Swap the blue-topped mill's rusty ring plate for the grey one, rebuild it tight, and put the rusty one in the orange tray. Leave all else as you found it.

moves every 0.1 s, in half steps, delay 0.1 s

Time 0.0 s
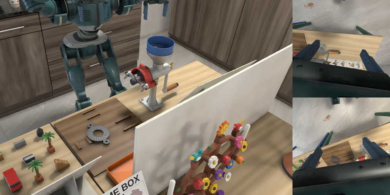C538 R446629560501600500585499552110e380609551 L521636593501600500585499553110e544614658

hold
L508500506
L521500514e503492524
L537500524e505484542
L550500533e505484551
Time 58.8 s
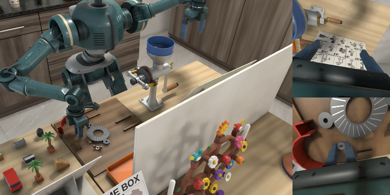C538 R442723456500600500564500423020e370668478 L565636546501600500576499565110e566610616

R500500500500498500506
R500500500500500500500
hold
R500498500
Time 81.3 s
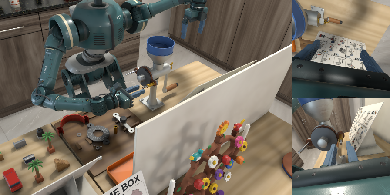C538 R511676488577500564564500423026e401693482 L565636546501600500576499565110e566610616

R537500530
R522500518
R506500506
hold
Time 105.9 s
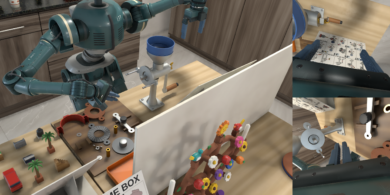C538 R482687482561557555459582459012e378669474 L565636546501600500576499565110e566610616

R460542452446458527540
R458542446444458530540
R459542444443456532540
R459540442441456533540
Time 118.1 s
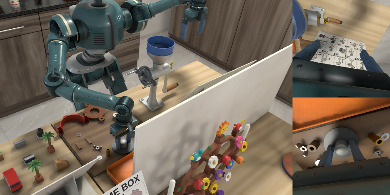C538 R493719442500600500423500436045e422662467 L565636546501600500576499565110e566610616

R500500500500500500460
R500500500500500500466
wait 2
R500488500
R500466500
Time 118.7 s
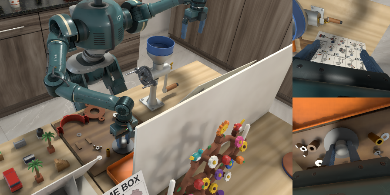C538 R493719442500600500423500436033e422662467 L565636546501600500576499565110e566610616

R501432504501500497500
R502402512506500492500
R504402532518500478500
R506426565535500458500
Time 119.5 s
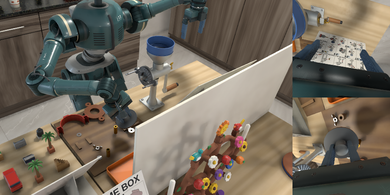C538 R494693460539587532434550444033e403662466 L565636546501600500576499565110e566610616

R505454595552500440500
R501452592552500438500
R501452592550500440500
R504452593550500440500
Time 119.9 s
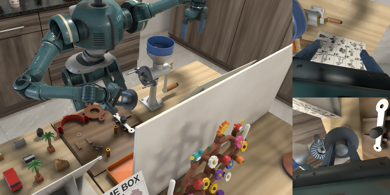C538 R495684481569545557466589471033e387673473 L565636546501600500576499565110e566610616

R515460581540500452500
R532478563523500474500
R540490548511500488500
R536496535
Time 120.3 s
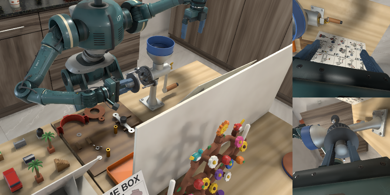C538 R499676498577502564498600499033e384687481 L565636546501600500576499565110e566610616

R524496522
R511498509
hold
hold
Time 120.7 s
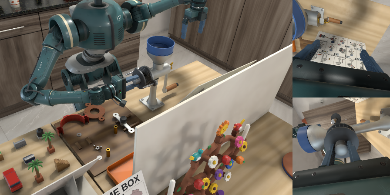C538 R505676503577500564500600500033e389689481 L565636546501600500576499565110e566610616

hold
R501498502
R506498505
R508498506
R508498506
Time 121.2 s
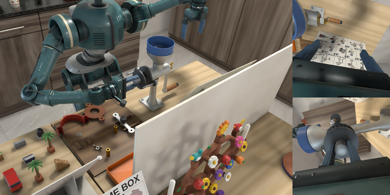C538 R505676504577500564500600500033e389689481 L565636546501600500576499565110e566610616

R509498508
R509498508
R509498508
R509498508
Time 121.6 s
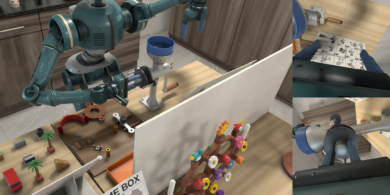C538 R507676505577500564500600500033e391690481 L565636546501600500576499565110e566610616

R509498508
R509498508
R509498508501500497500
R506498506
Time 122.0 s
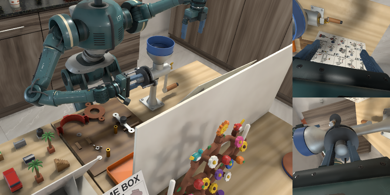C538 R509676507577500564500600500033e393690481 L565636546501600500576499565110e566610616

R506498506
R509498508
R508498506
R503498503
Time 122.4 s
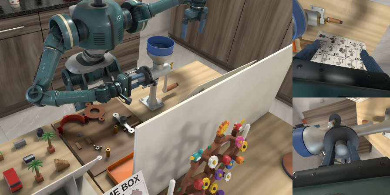C538 R511676508577500564500600500033e394691481 L565636546501600500576499565110e566610616

hold
hold
hold
R500498500
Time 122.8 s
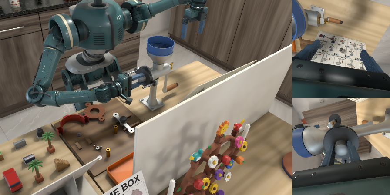C538 R511676508577500564500600500033e395691481 L565636546501600501576499565110e566610616

hold
hold
hold
R501500502500500500515
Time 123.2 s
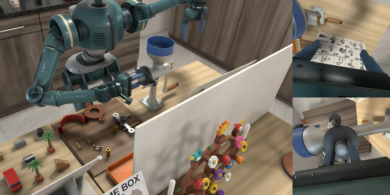C538 R511676508577500564500600500033e394691481 L565636546501600500576499565110e566610616

R501500502500500500507
hold
hold
R494502494
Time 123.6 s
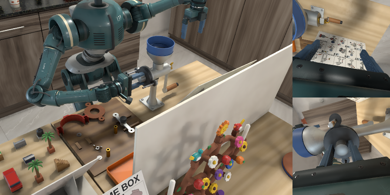C538 R511676509577500564500600500040e395691481 L565636546501600500576499565110e566610616

R479500481
R461500468
R444502455
R433504441494498502500
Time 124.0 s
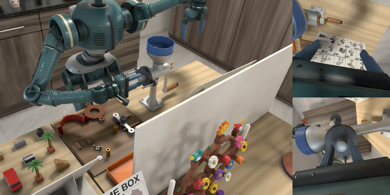C538 R506676505577500564500600500040e390690481 L565636546501600500576499565110e566610616

R432510429482494502500
R442516422463488503500
R463526421445482505500
R477532419431478507500
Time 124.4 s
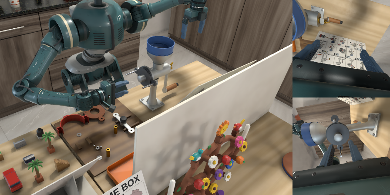C538 R492678490574510566499599485040e381683480 L565636546501600500576499565110e566610616

R481534418425476509500
R480534416425474509500
R480534416428470510500
R482530416432466511500
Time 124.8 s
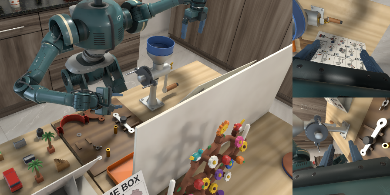C538 R487685472561550562502577436040e389674473 L565636546501600500576499565110e566610616

R484530415435462514500
R482530416438456517500
R483528417441452520500
R485526419445450524500
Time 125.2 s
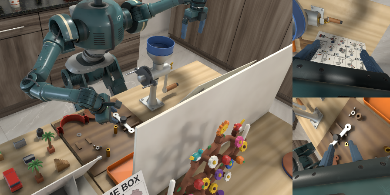C538 R483692453538581543520539410040e400666468 L565636546501600500576499565110e566610616

R487524418445448526500
R487530424450450526500
R489546432457454522500
R493556445466462517500
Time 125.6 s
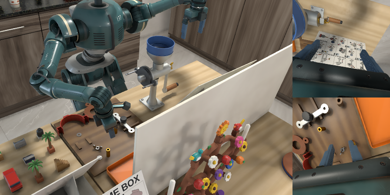C538 R479697436510598516550509414040e411659465 L565636546501600500576499565110e566610616

R497554471480480510500
R500542492
R500522500
hold
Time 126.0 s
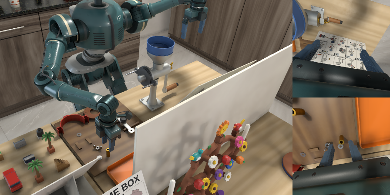C538 R478708428499600500564501423040e414661466 L565636546501600500576499565110e566610616

hold
hold
R500500500
R500504500500500500487
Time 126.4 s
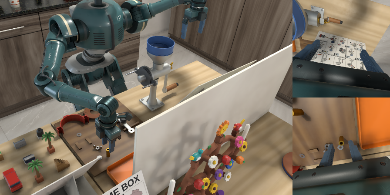C538 R478709428500600500564500423040e413661466 L565636546501600500576499565110e566610616

R500516500
R500530500
R500534500
R500528500499500498500
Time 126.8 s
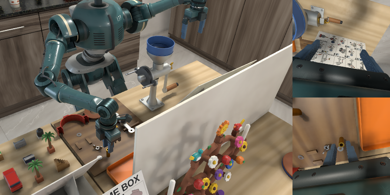C538 R478712428500600500564500423027e413663466 L565636546501600500576499565110e566610616

R502516499
hold
hold
hold
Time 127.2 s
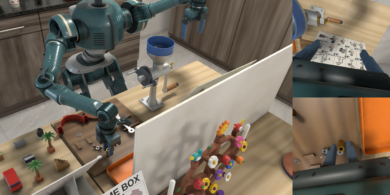C538 R478716428500600500564500423027e413664467 L565636546501600500576499565110e566610616

hold
hold
R500500500500500500494
hold
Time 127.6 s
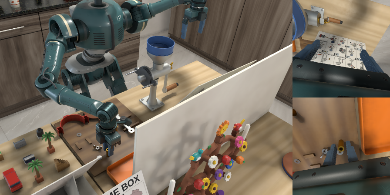C538 R478716428500600500564500423027e413664467 L565636546501600500576499565110e566610616

R498500501500500500494
hold
R500500500500500500495
hold
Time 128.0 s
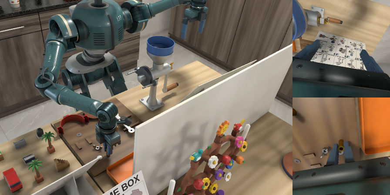C538 R478716428500600500564500423015e413664467 L565636546501600500576499565110e566610616

R500498500500500500495
R500478500
R501452502502500499500
R505422509506500494500
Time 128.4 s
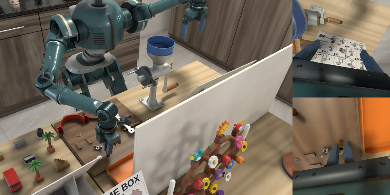C538 R478714428500600500564500423014e413663467 L565636546501600500576499565110e566610616

R512400524514500485500
R522416552529500466500
R533446580545500448500
R539464591552500440500
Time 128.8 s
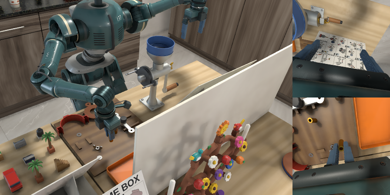C538 R481696434514598512564500423014e410659465 L565636546501600500576499565110e566610616

R540464594554500437500
R540464594554500437500
R537462593555500435500
R535458592555500435500
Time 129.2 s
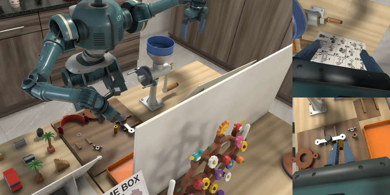C538 R490687454554571545564500423014e398669469 L565636546501600500576499565110e566610616

R534456588554500437500
R537460585547500443500
R541468579540502452500
R540480561526502471500
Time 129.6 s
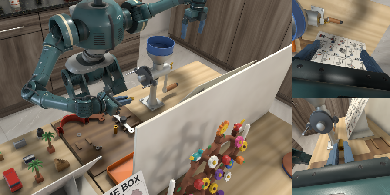C538 R497678474575518563564499424014e393685477 L565636546501600500576499565110e566610616

R535492539513500488500
R521498521
hold
hold
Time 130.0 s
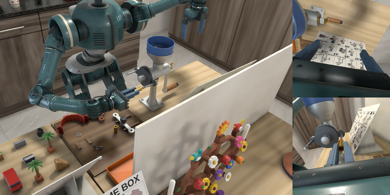C538 R505675483577499564564500423014e397693482 L565636546501600500576499565110e566610616

R502502499
R504502501
R506500505
R506500506
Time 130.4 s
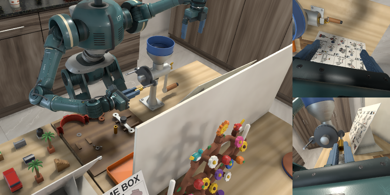C538 R505676484577500564564500423014e397693482 L565636546501600500576499565110e566610616

R508500506
R508500504
R506500505
R506500506
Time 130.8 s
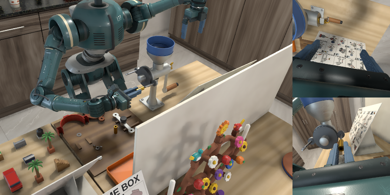C538 R507676485577500564564500423014e398693482 L565636546501600500576499565110e566610616

R506500506
hold
R503500501
hold
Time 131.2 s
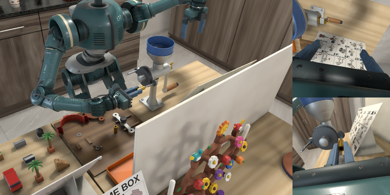C538 R508676486577500564564500423014e399693482 L565636546501600500576499565110e566610616

R500500500
R501500502
R509500510
R522500518
R531498524
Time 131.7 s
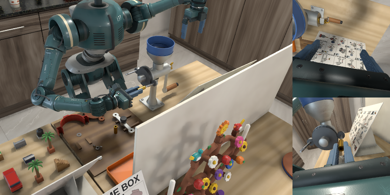C538 R509676487577500564564500423014e399693482 L565636546501600500576499565110e566610616

R534500527
R531500526
R526498521
R520500517
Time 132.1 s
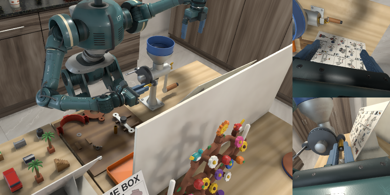C538 R516675492577500564564500423014e404694483 L565636546501600500576499565110e566610616

R514500512
hold
hold
hold
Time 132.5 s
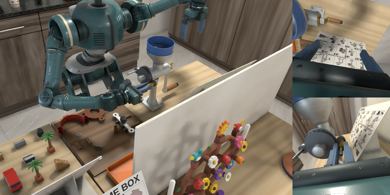C538 R518676495577500564564500423014e407695483 L565636546501600500576499565110e566610616

R500500500
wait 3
R503500501500500500515
R503500501500500500512
hold
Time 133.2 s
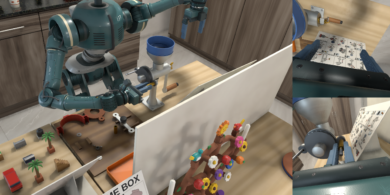C538 R518675495577500564564500423020e407695483 L565636546501600500576499565110e566610616

R500500500
R494500495
R480500483
R463500468
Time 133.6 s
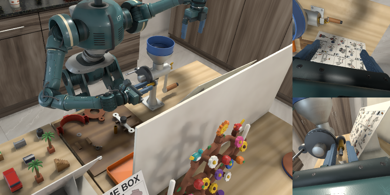C538 R518675494577500564564500423026e406695483 L565636546501600500576499565110e566610616

R443502453
R432508444497504509500
R438520444489512533500
R450532448483520553500
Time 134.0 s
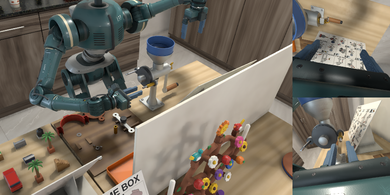C538 R505677483578506562562502422026e397692482 L565636546501600500576499565110e566610616

R464540459480526563500
R470542465478528570500
R471542467478528572500
R468540466478528570500
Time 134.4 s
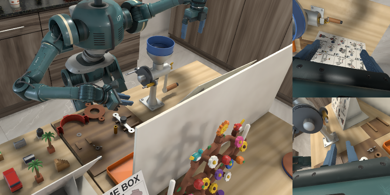C538 R497685475574552543541515410026e386676474 L565636546501600500576499565110e566610616

R466540466476530570500
R465536467476530570500
R465534467478530570500
R463538470480528569500
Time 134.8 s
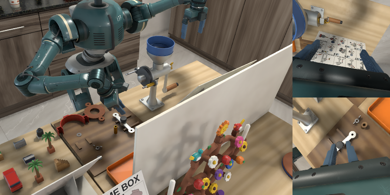C538 R489694467542589517512513402026e393665469 L565636546501600500576499565110e566610616

R466550473480526565500
R473560479483520552500
R484556490492510528500
R494542500499504509500
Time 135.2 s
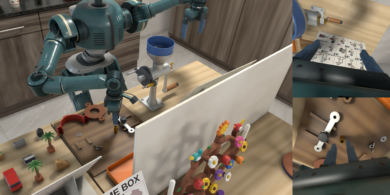C538 R483705462502600500491500400026e407662466 L565636546501600500576499565110e566610616

R499522503
R501508502
hold
hold
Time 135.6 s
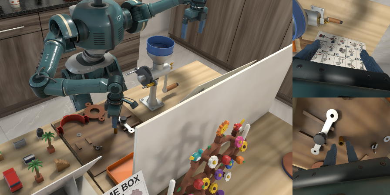C538 R482710462500600500490500400026e408664467 L565636546501600500576499565110e566610616

hold
hold
hold
R500516500
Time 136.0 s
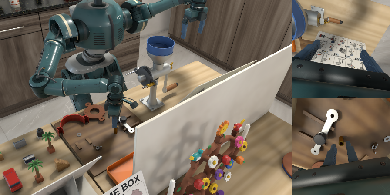C538 R482710462500600500491500400026e407664467 L565636546501600500576499565110e566610616

R500530500
R500534500
R500528500
R500518500
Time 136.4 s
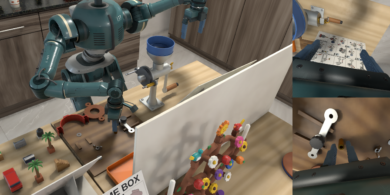C538 R482715462500600500491500400026e407666467 L565636546501600500576499565110e566610616

hold
hold
hold
hold
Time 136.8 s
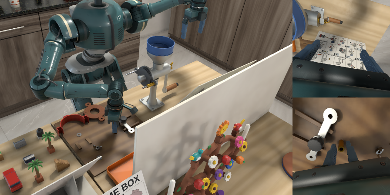C538 R482717462500600500491500400026e407667467 L565636546501600500576499565110e566610616

hold
hold
R500500500500500500494
hold
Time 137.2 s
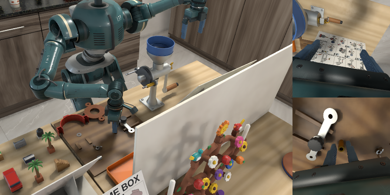C538 R482717462500600500491500400026e407667467 L565636546501600500576499565110e566610616

R500500500500500500494
R500500500500500500494
R500500500500500500494
hold
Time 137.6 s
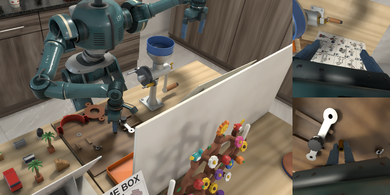C538 R482717462500600500491500400015e407667467 L565636546501600500576499565110e566610616

R500496500
R500476500500500500495
R500452500
R499422504501496496500
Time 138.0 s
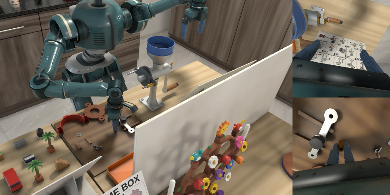C538 R482713462500600500491500400014e407666467 L565636546501600500576499565110e566610616

R500406513505492484500
R500424534513486462500
R500446552518478444500
R500462561521472435500
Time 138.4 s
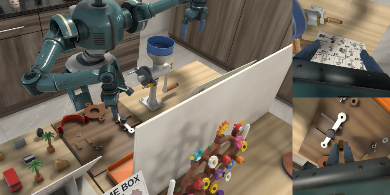C538 R483696467520598507500507400014e401661466 L565636546501600500576499565110e566610616

R499468563523472432500
R497470564523472432500
R496468566523470432500
R494466567523470432500
